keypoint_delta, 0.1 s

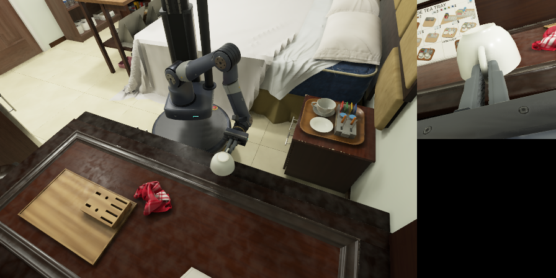R 30 785 608, -42 -7 -91, -91 -4 42, 8. Base. Camera 996, -6 75 65, 100 8 0

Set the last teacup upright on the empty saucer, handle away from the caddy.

R510504513506500500520497491 B500500500
